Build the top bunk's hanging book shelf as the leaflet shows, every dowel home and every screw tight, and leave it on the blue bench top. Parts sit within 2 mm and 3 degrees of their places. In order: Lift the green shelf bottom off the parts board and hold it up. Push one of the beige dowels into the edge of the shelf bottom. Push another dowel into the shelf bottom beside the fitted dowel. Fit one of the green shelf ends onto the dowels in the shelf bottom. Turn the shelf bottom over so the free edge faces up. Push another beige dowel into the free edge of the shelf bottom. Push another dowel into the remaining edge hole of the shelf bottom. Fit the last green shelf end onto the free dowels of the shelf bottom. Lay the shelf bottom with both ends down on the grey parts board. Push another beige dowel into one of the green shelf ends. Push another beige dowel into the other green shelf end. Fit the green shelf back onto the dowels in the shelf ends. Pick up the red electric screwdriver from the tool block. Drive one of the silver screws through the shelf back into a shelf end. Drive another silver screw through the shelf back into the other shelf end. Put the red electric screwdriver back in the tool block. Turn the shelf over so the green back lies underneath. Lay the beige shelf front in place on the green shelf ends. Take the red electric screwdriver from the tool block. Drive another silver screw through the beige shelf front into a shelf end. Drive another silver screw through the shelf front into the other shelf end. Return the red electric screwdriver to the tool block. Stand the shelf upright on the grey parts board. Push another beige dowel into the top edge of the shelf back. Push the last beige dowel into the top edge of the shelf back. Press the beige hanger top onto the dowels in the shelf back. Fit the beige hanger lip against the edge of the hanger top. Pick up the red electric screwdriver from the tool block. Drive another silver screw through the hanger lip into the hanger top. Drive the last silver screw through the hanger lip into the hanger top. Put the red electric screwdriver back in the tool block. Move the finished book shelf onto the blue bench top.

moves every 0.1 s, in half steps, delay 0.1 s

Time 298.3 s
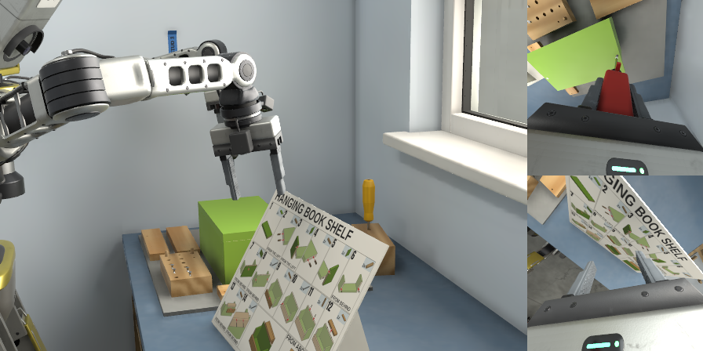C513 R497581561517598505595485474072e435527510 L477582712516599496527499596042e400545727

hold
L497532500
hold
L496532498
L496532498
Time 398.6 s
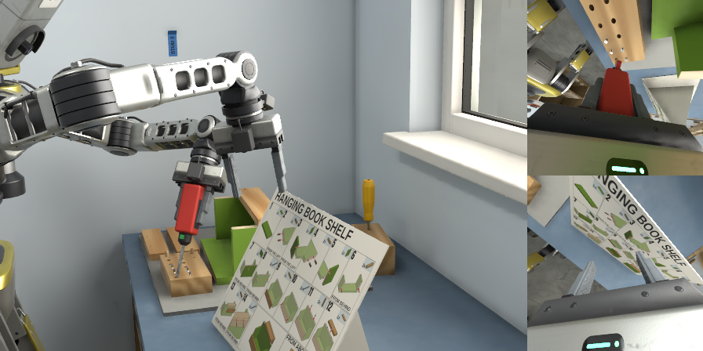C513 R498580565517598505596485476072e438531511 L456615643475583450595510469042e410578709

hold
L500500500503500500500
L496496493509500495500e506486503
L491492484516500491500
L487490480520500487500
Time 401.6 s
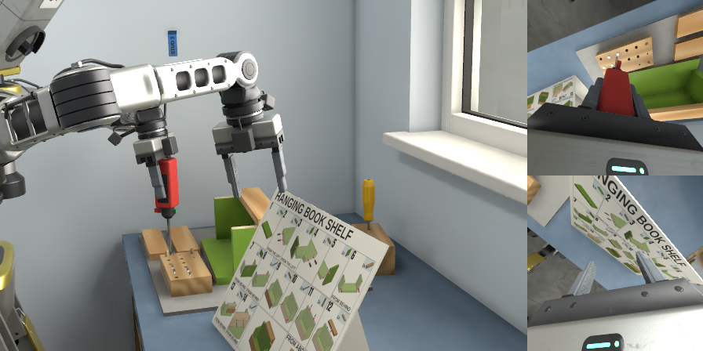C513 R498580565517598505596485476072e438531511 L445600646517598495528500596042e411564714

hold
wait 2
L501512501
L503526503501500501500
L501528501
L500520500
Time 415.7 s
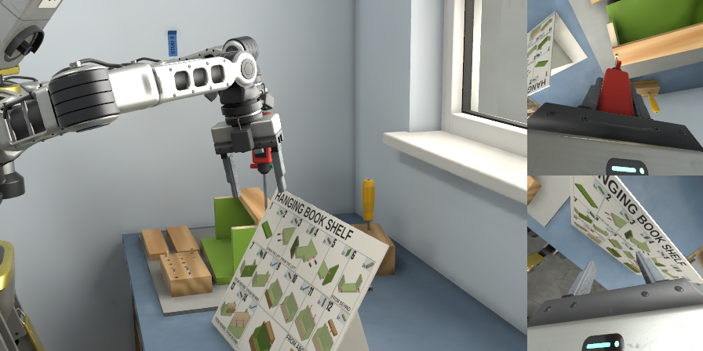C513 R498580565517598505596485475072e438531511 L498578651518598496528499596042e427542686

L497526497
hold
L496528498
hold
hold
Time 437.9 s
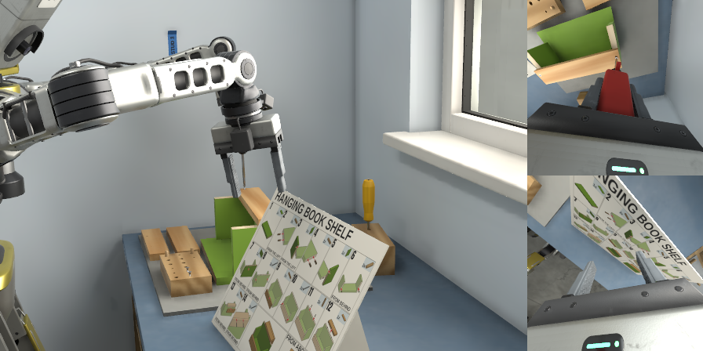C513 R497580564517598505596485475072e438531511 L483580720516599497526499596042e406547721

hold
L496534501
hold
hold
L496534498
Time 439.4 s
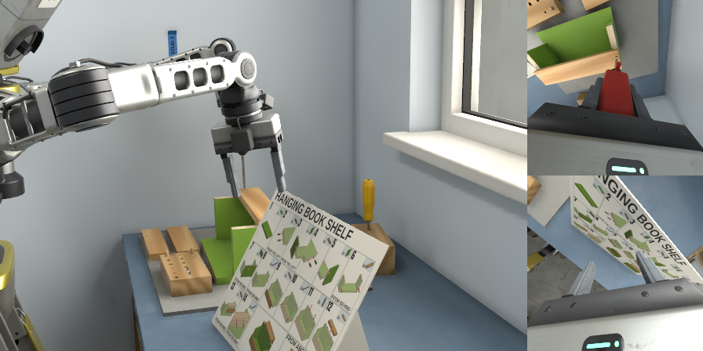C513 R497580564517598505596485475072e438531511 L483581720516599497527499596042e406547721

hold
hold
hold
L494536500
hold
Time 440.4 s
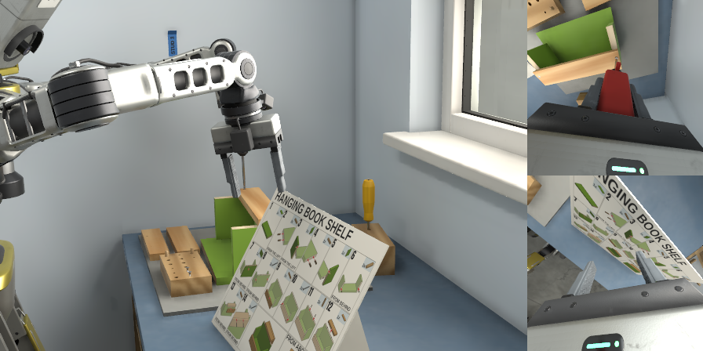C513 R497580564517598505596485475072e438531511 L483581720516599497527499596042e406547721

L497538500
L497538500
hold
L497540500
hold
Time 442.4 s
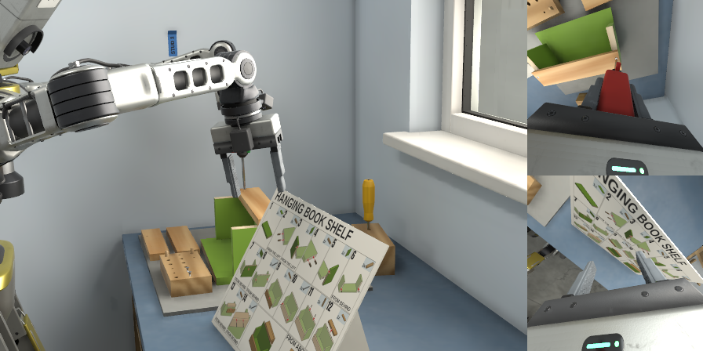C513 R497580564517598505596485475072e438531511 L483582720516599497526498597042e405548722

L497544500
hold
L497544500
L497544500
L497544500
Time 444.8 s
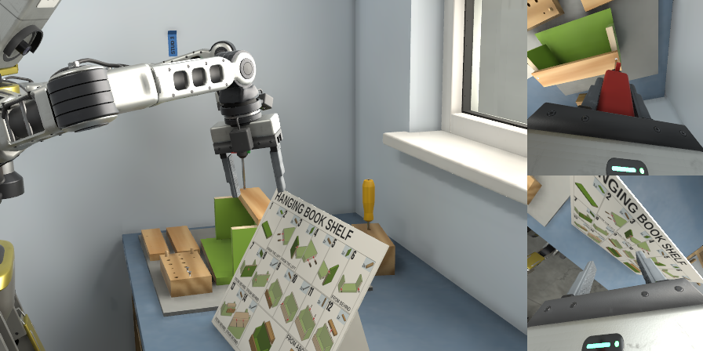C513 R497580564517598505596485475072e438531511 L483583720515599497527498596042e406548721

L501520499
L504506499497504503500
L504492496
L504478496
L502468493497502497500
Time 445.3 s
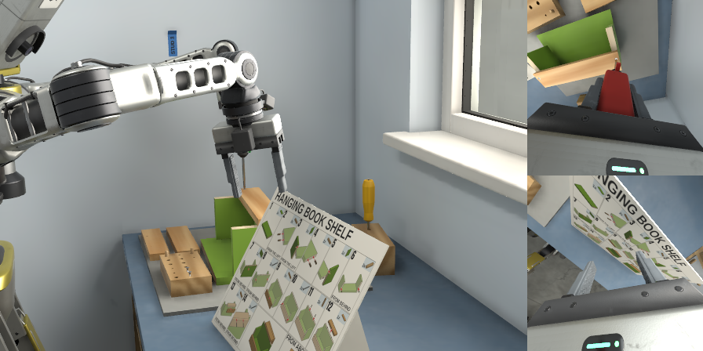C513 R498580565517598505596485476072e438531511 L483581720514599496528500596042e407547720

L494468479497510497500
L486476461496520498500
L477496434494534500500e487506512
L470518411493544498500e481520518
L465530399492550500500e485526514
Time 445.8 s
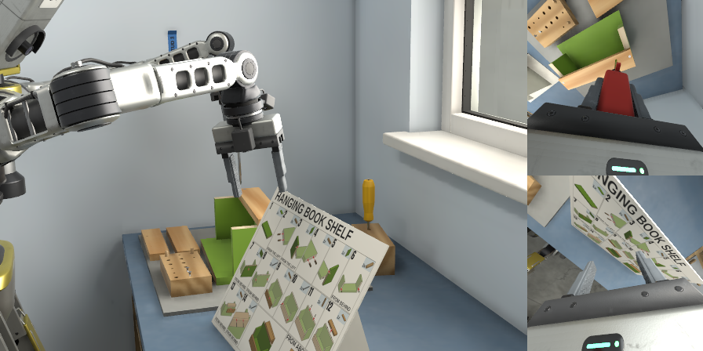C513 R498580565517598505596485476072e438531511 L479578706514598489550503587042e404547723

L462530397492554500500
L463528395490554498500
L463528395490552498500
L463528395492552500500
L462528397492554500500
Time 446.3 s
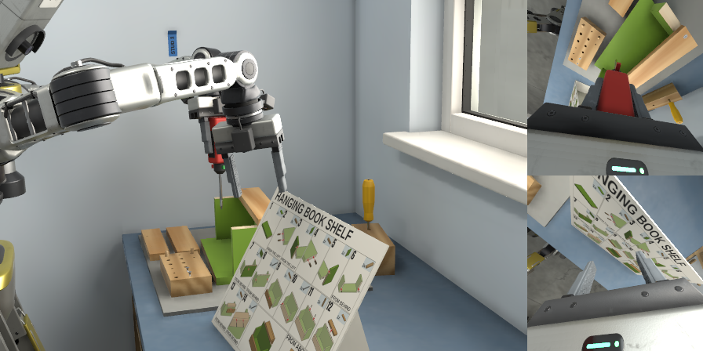C513 R498580565517598505596485476072e438531511 L469586678506597476585507552042e405555722

L463528398490554498500
L463528398490552498500
L462528399490552498500e525520471
L462528402492552500500e528518466
L464524411493546498500e528518463
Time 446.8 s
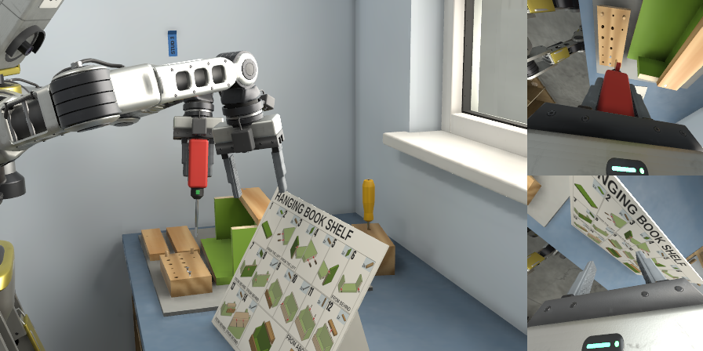C513 R498581565517598505596485475072e438531511 L459594651493595468600509504042e411561715

L471524424493538498500e524520464
L482532454496526498500e512520478
L491538478497512500500e502522490
L497526494e497512500
Le499502501
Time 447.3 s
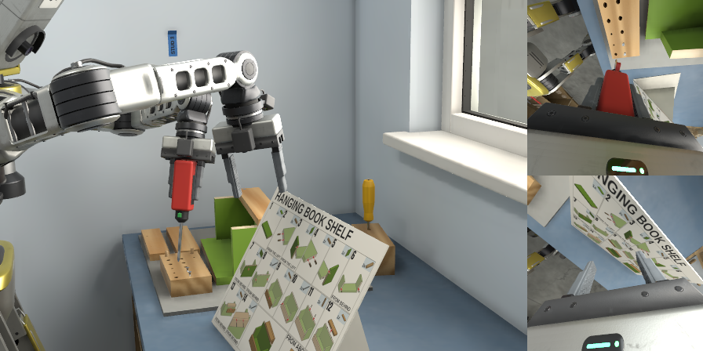C513 R498580565517598505596485476072e438531511 L454602640487593467598508484042e414566710

hold
L500498500
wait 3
L497512500500502500500
L494526497501502499500
L493530498
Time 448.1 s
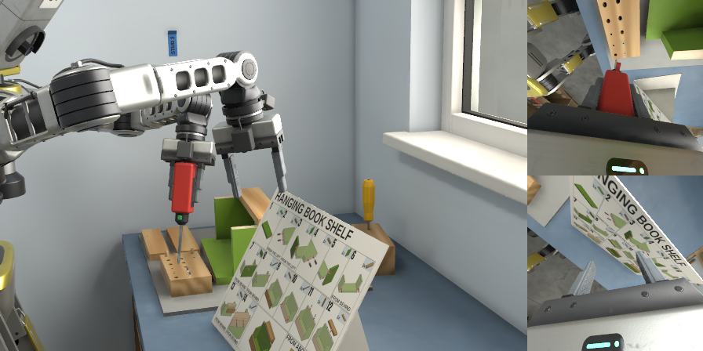C513 R498580565517598505596485475072e438531511 L454604640487594467598508483042e414568710

L493526498
L496520498
L497514497
L499510499
R498500504500500500508 L500510500499500501500
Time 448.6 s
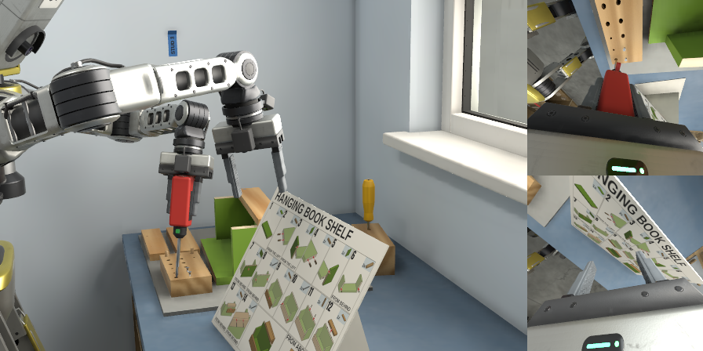C513 R498580565517598505596485475072e438531511 L453610639488594468598507483042e413570710

R488502522504498502500 L503510506494500503500
R474506546508498503500 L505510509490500507500
R462508571513498505500 L507508510487500507500
R455510587517498506500 L507508510488500505500
R449510593520498506500e513494518 L505510512488500505500
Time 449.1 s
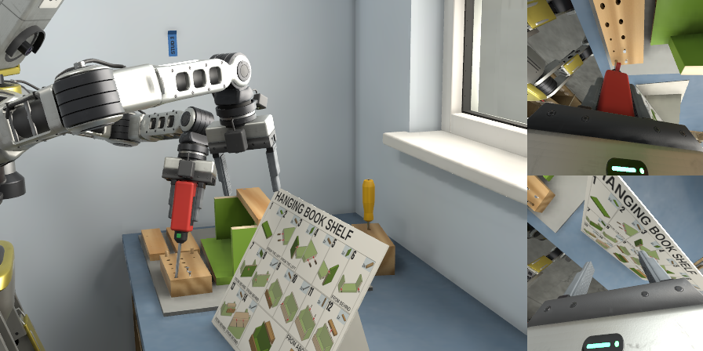C513 R492582576514598512596489476080e440531513 L454613641484591461598510483042e411574711

R448510594520498506500e515496519 L505508512490500507500
R448508594520498506500e517496525 L504504507
R449510593520498506500e520498528 L501502501499500501522
R449508593520498506500e520498528
R451508594520498506500e523500533
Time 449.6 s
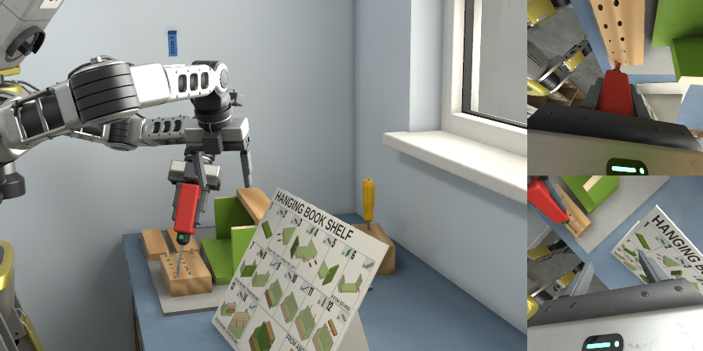C513 R478584602508595530597499476080e446530520 L455615642481587455598512482057e410575711

R451508594520498506500e524502538
R449510593521498508500e524502541 L499498501
R449508593520498506500 L503484506
R451508591520498506500 L508464514
R455510587518498505500 L513442523
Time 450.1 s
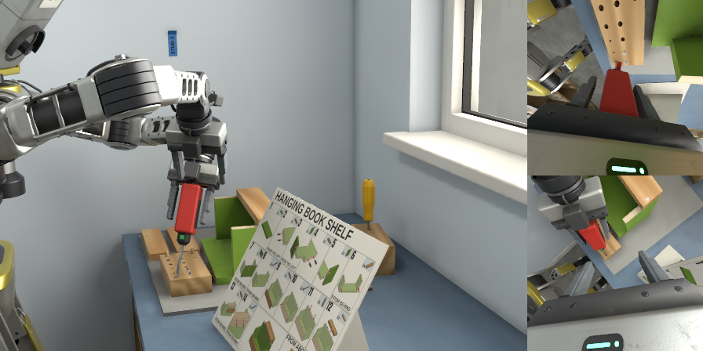C513 R465587627502589546597509479080e452530533 L455612643481588456598512482064e410573712

R460516578517498504500 L516428529
R474526551511498503500 L518418538501500499500
R489534526e509510522 L514418550507502496500
R498524510 L498438572520502487500
L483462594532504476500e461452552
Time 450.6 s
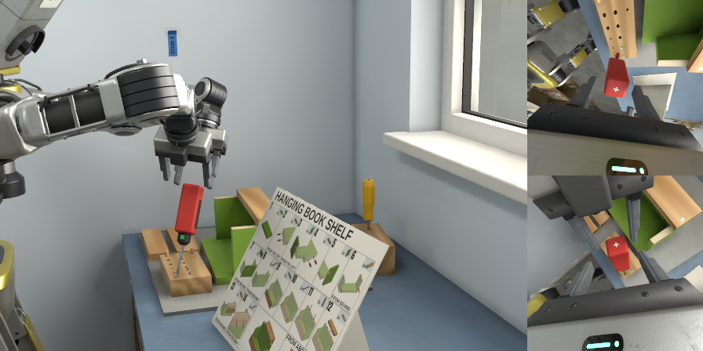C513 R457593642498584554597514481080e456532541 L459593654483590459598510482064e410562716

R500500500 L477474608538504470500
L476476609541504471500
L477476605539504472500
L478476597536504475500
L483480576528504480500
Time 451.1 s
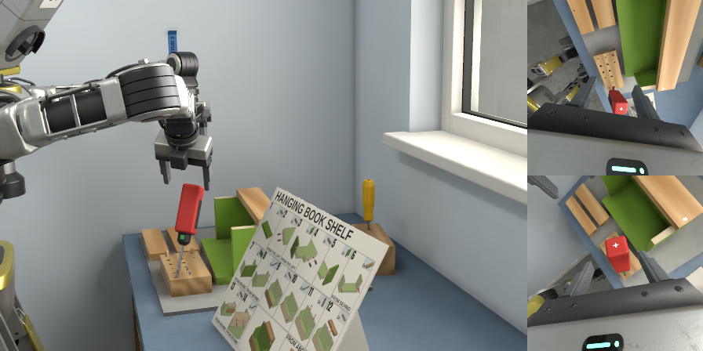C513 R457593642498584554597514481080e456533541 L453585682508599493597491479064e394554730

L489486551519502485500
L496494525510502493500
hold
hold
hold
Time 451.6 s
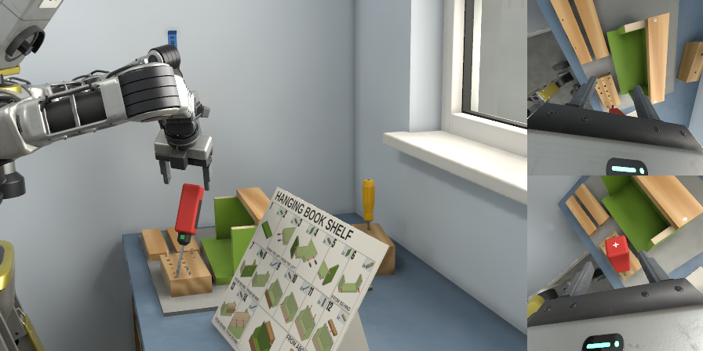C513 R457593642498584554597514481080e456532541 L451583692517598505596485475064e390552733

hold
L500500500
hold
hold
R501514504
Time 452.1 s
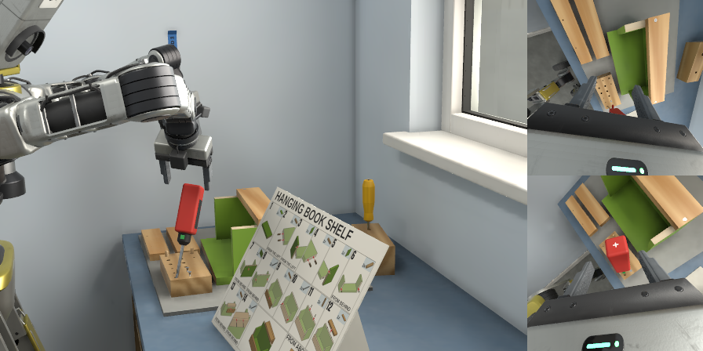C513 R457593642498584554597514481080e456532541 L451583691517598505596485475064e390552733

R503530506503498500500
R503538506
R503536506503498500500
R501534510
R499534514
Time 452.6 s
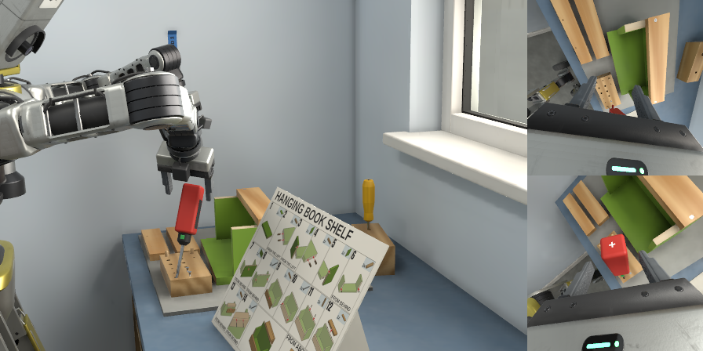C513 R458601643497583556597514483080e458538543 L451583691517598505596485475064e390552733

R499534520
R501534521
R499532520
R499528520
R498518513
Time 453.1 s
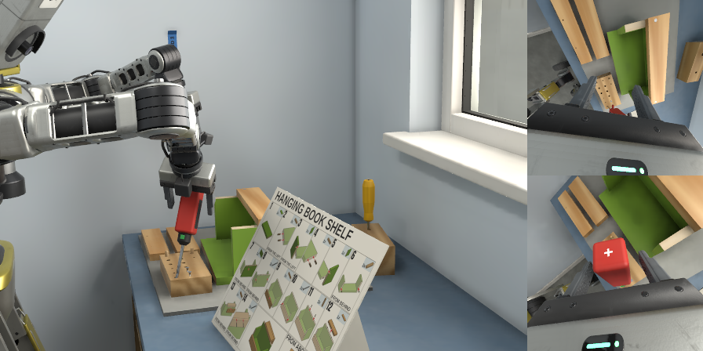C513 R458610649497583556598514483080e459542550 L451583691517598505596485475064e390552733

hold
hold
R500498500500498500460
R500498500500498500460
R500500500500500500460
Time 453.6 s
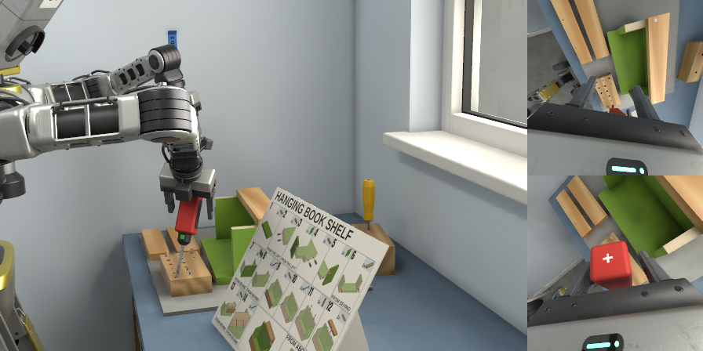C513 R458612650497583556598514484055e460543551 L451583691517598505596485475064e390552733

R500500500500500500460
R500500500500500500490
R500500500500500500490
R500500500500500500490
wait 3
R499500499501500499500
R496496490507500496500
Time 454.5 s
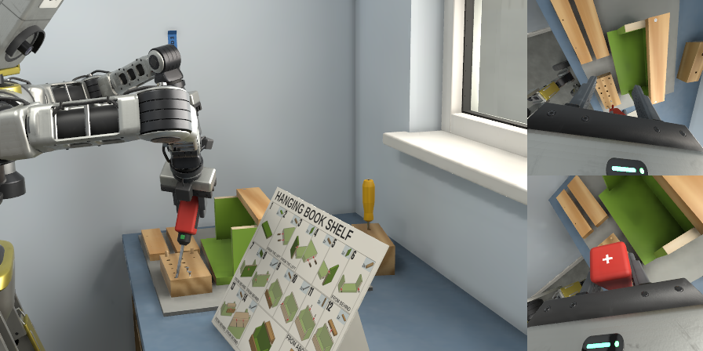C513 R458612650497583556598514484042e460543551 L451583691517598505596485475064e390552733

R492490483514500492500
R488486475520500490500e491496451
R485482475522500488500
R485480478517500489500
R488474484514500492500
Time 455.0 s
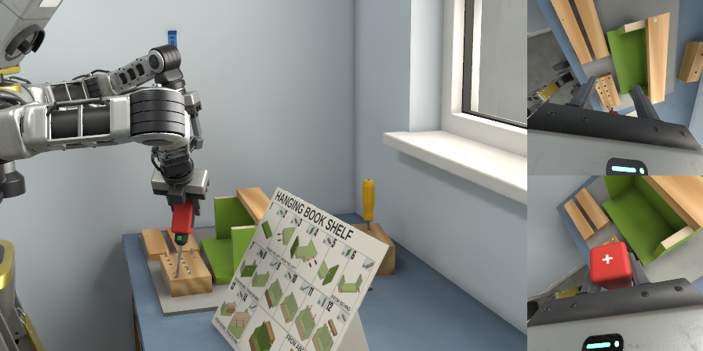C513 R455609644504573568599508485042e457544538 L451583691517598505596485475064e390552733

R492468486512500495500
R495464488507500496500
R505452490506502497500
R523444490504504496500e487468480
R552444485504512496500e484464477
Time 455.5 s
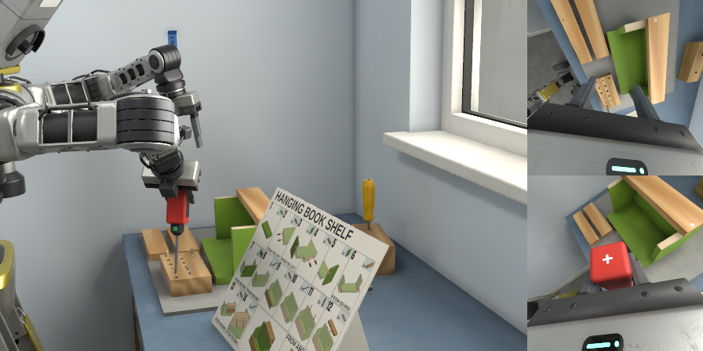C513 R455598641508567574599505484042e454541531 L451583692517599505596485475064e390552733

R580450481504518496500e484470480
R596452477504520496500e484476477
R599452477504522496500
R596452477504522496500
R596452477503522497500 L502500496
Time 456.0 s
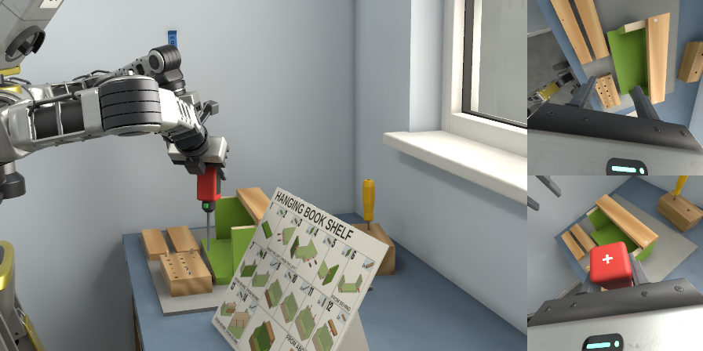C513 R477585636523563574595503468042e450535525 L451583691517599505596485475064e390552733

R597450476502522496500 L513500482
R597450476503522494500e498486504 L528500463
R597452476504522496500e500486506 L543500441
R596452477504522496500e504490513 L553500427e568480453
R594450476504522496500e506492516 L558500422e566470445
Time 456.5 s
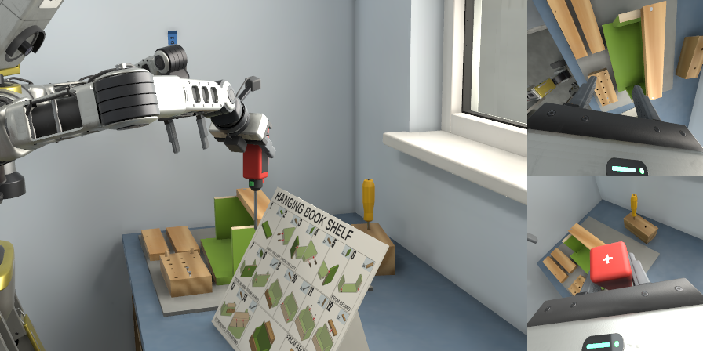C513 R503573629540560569586501450042e450532527 L458583682516599505596485475064e402551725

R590452477504520496500e506492519 L558500422e565476440
R574460480503516497500 L556500422
R553472487502514496500 L554500426
R527484491 L545498440
L531500457
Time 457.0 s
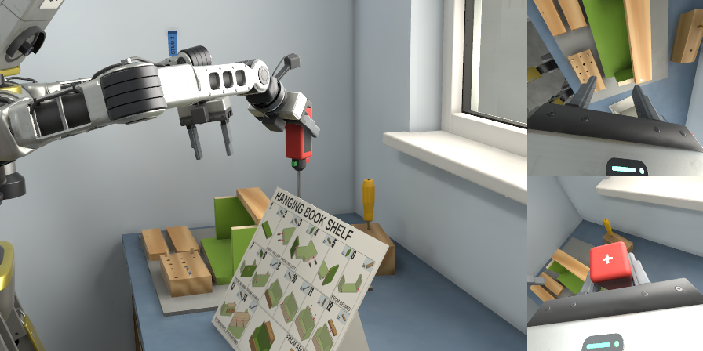C513 R523563624552557564578500437042e452531531 L473583661516599505596486475064e417547708

L515500478
R499498501 L505500493
hold
hold
hold
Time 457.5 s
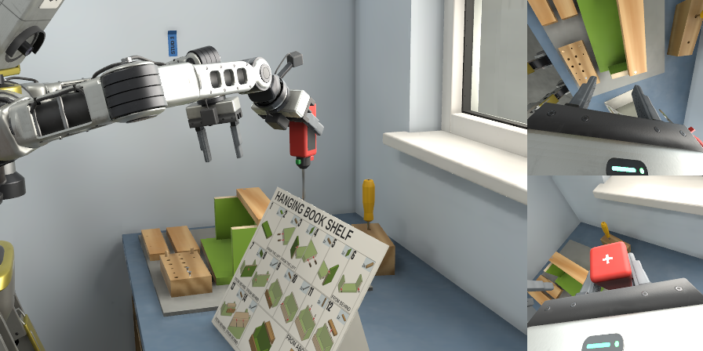C513 R523562624552557564578500437042e452531531 L476583657516599505596485475064e419546705

R500498497
R499498496 L499500501 B500500502
R500498494 L497500503500498500500 B500500504
R499498496500502500500 L497500506 B500500505
R500498492 L497500506 B500500506
R500498489500502500500 L497498506 B500500508
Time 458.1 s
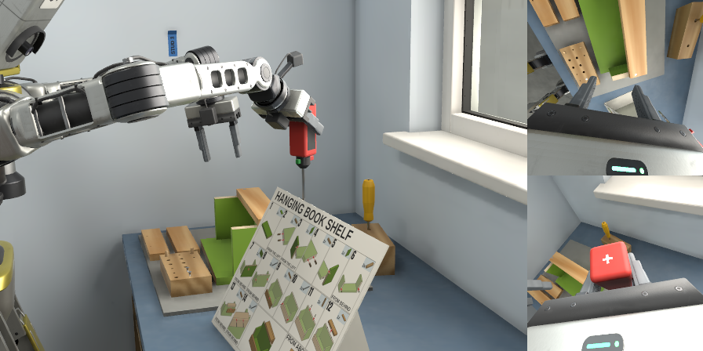C513 R523562625552557564578500437042e452531531 L475583660516599505596485477064e417547706

R501500486500502500500 L497498506500498500500 B500500510
R499500484500502500500 L497500506 B500500511
R499498479500504500500 L497500506 B500500512
R503496473500506500500 L498500504500498500500 B500500513
R503498473 L498500504 B500500514
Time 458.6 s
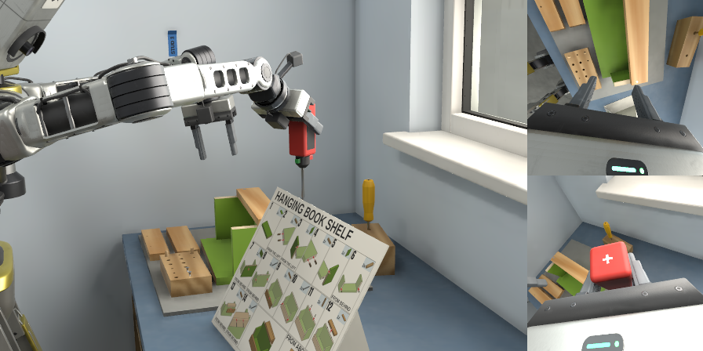C513 R523562627551557564578500438042e454531532 L472583666516599506597485483064e412547710

R503500470500504500500 L497500506 B500500515
R503498468500506500500 L497500506 B500500517
R503496465500508500500 L497500503500498500500 B500500518
R502498463500506500500 L497500503 B500500519
R503500459500506500500 L498500504 B500500519
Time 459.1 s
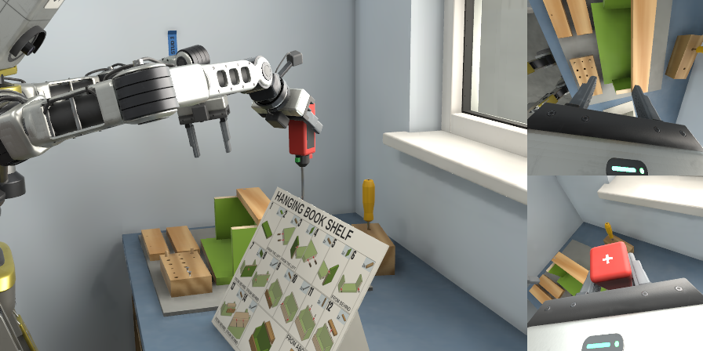C513 R523562628550557565579500439042e456532532 L468583674516599507598485490064e405547714

R503500456500508500500 L498500504 B500500520
R503498453500508500500 L497500503 B500500521
R503498453500508500500 L496498504 B500500523
R505498452500508500500e483500470 L497498503500498500500 B500500523
R505498449500508500500 L497500503 B500500523
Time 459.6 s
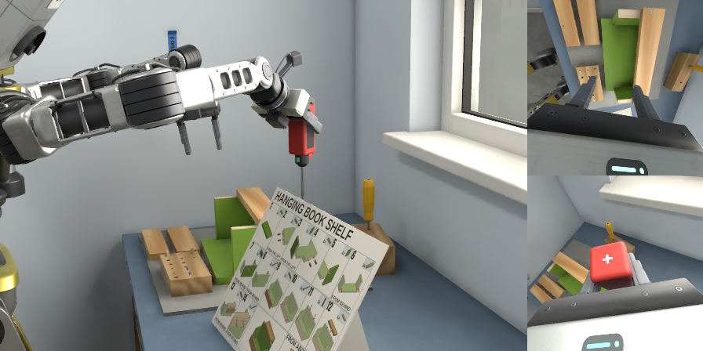C513 R523563629550557565580500440042e459533531 L462583684515599509599485499064e396547718

R505498446500510500500 B500500524
R505498446500510500500 L499500501 B500500524
R505498446500510500500 B500500524
R504498445500510500500 B500500525
R505498444500510500500 L499500501 B500500525
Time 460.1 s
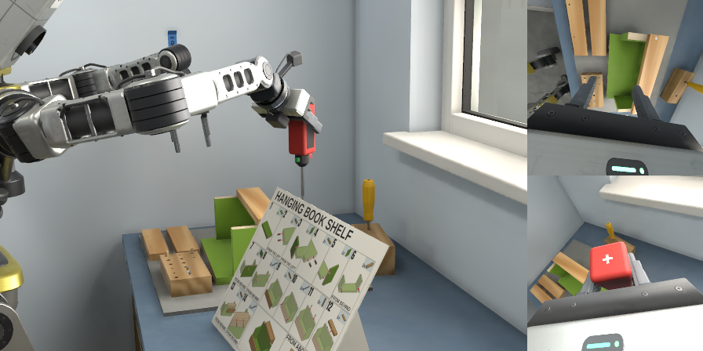C513 R523563630550557565579500439042e461537530 L454583693514599510599485508064e385547721

R505498444500508500500 B500500525
R505498444500510500500 B500500525
R505498444500510500500 B500500525
R505498444500510500500 B500500524
R505500444499510501500 B500500524
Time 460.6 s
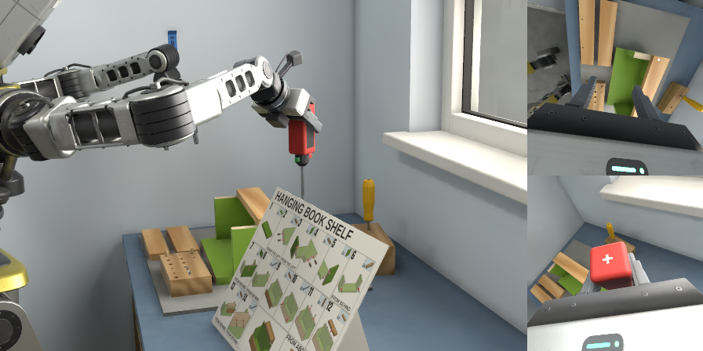C513 R523562630550557566580500440042e462541530 L446583702513599511597485517064e375547723

R505498444500510500500 L501498499 B500500524
R505498444500510500500 B500500524
R505498444500510500500 B500500523
R505498446500510500500 L500500497 B500500522
R505500446500508500500 B500500521
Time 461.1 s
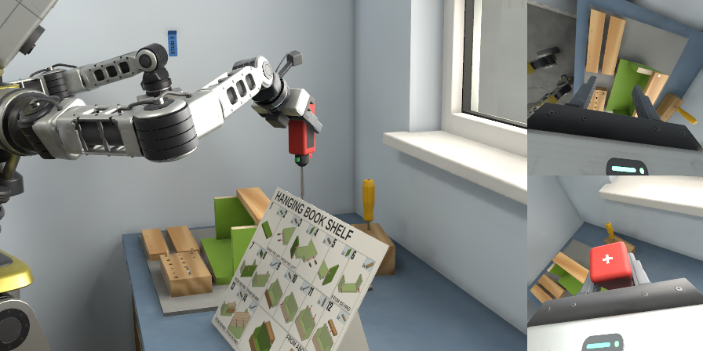C513 R523562629550557565579500439042e463547531 L438583709512599512595485526064e365547724

R505498449500508500500 L501500499 B500500521
R503498451500508500500 L501500499 B500500520
R503498453500508500500 L503500497 B500500519
R503498453500508500500 L503500497500502500500 B500500518
R505498455500508500500 L503500497 B500500517
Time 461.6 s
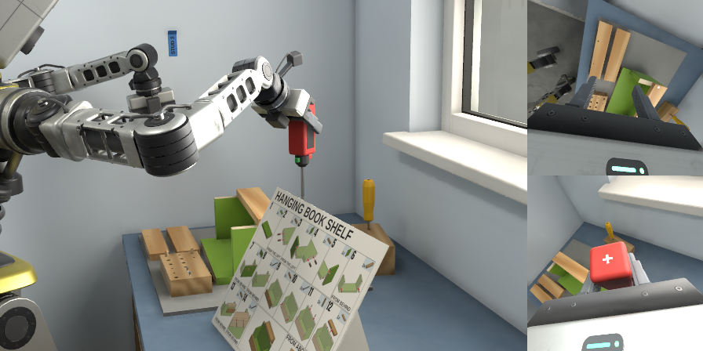C513 R523562628550557565579500439042e463553531 L431583714511599513593485532064e357547724

R505498458500508500500e482524487 L501500499 B500500516
R504498461500508500500 L503500497 B500500515
R503500465500506500500 L504500499 B500500514
R501500466500506500500 L504500499500502500500 B500500512
R501498469500506500500 L503500497 B500500511
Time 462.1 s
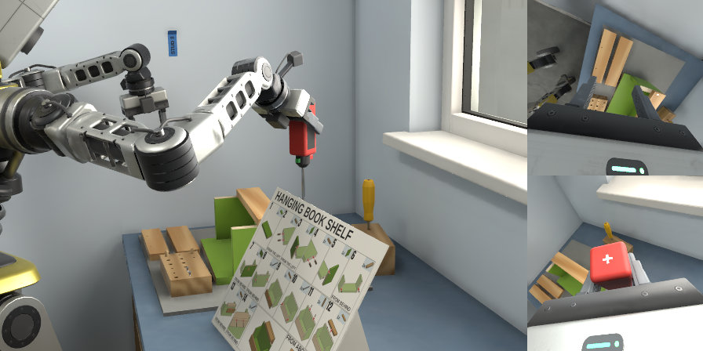C513 R523563627551557565579500438042e462558533 L426583718510599514592485537064e352547723

R503498470500506500500 L504500496 B500500510
R503500473 L504500496 B500500508
R502500476500504500500 L504500496500502500500 B500500507
R501498480500504500500 L504500496 B500500505
R499498484 L504500499 B500500504
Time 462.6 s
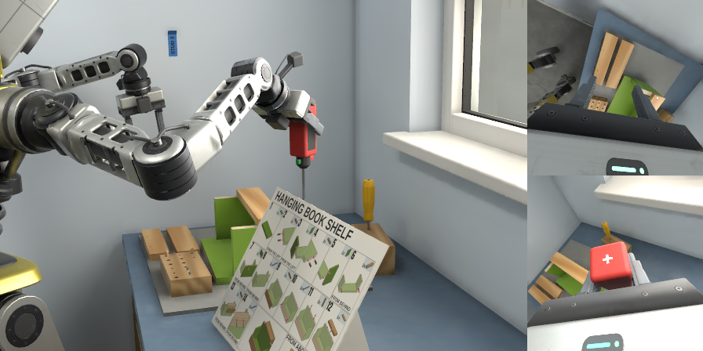C513 R523563625552557564578500437042e461561533 L424583719510599514591485538064e350547723

R501498486500502500500 L504500499500502500500
R500498489 L504498496 B500500501
R499498493500502500500 L504498496
R499498496
R500498497 L501500499
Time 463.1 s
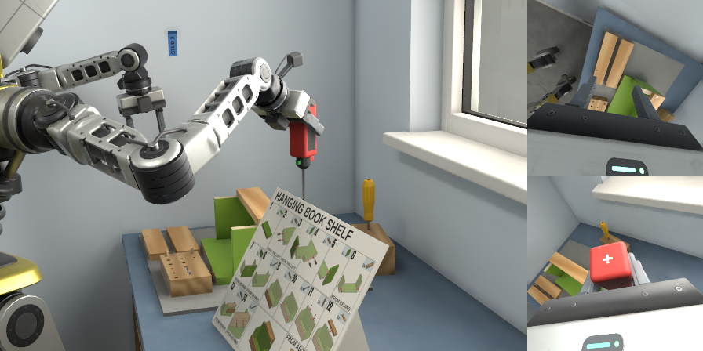C513 R523563623552557563577500436042e460562532 L425583718510599514591485538064e351547722

R500498497
hold
L500500500
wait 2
R515506516500504500500
R532514538500510500500
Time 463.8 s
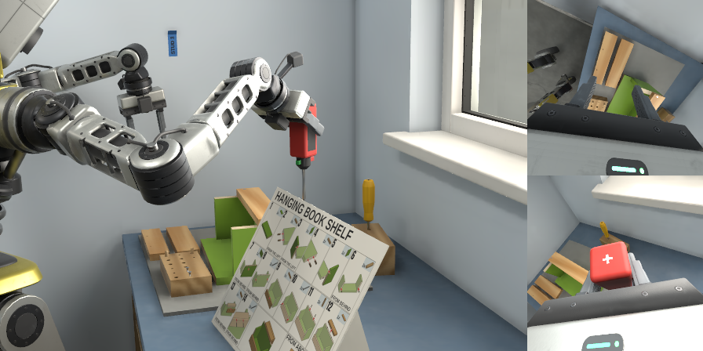C513 R524563623553557563577500436042e461561533 L425583718510599514591485538064e351547722

R549524556500516500500
R558526566500520500500
R562528571500520500500
R564530572500520500500
R564530572500522500500
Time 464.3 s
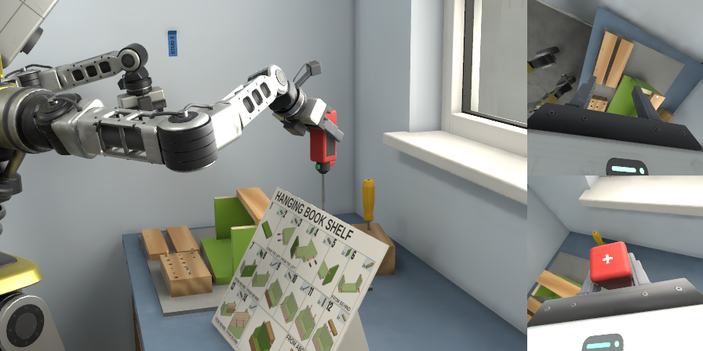C513 R538570639561557554566500425042e474548548 L425583718510599514591485538064e351547722

R564528572499522499500e543456594
R562528573499520499500e537460602
R564526572501520499500e531470610
R564528572501522499500e522482616
R562530571500522500500e515494622
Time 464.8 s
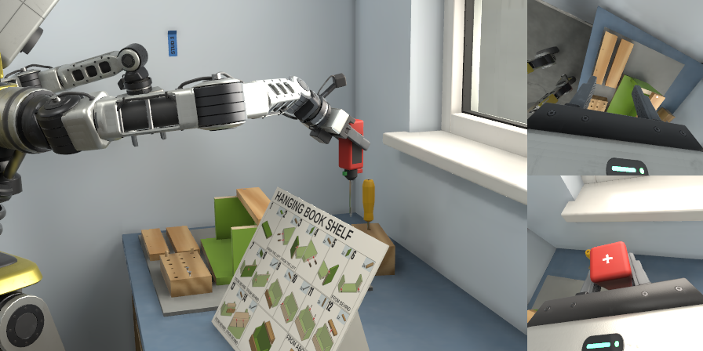C513 R556578659571557542551500414042e483540576 L425583718510599514591485538064e351547722

R558528569500520500500e506506625
R554528562500518500500e496520620
R534534540499512499500e494524585
R515536516e494520538
R504522502501502499500e500512511
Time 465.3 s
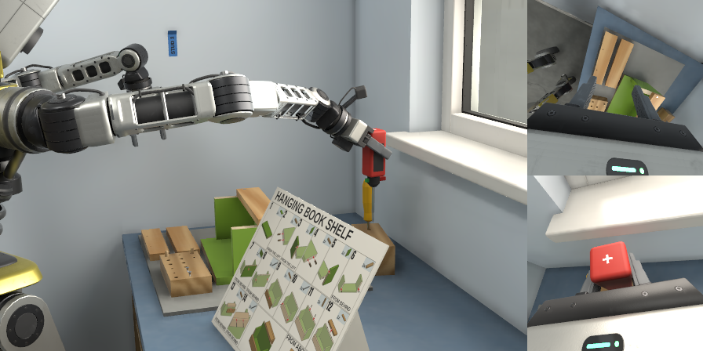C513 R568588674576558530538499407042e483544601 L425583718510599514591485538064e351547722

Re501502504
hold
hold
hold
hold
